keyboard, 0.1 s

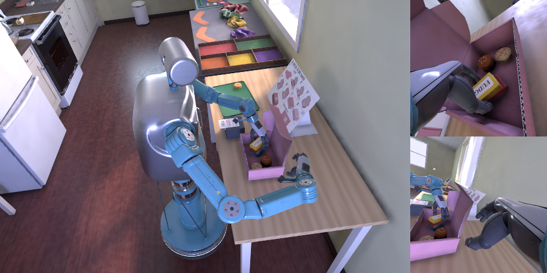R 290 949 753, -19 79 59, 53 -42 74, 57, tips 15 11 124, 21 82 126, 4 83 125. L 192 1107 1054, 0 100 0, -67 0 74, 61, tips 15 -9 124, 21 -85 125, 4 -85 126. Base. Camera 1166, -6 70 71, 100 9 0

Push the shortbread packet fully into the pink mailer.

L> f5
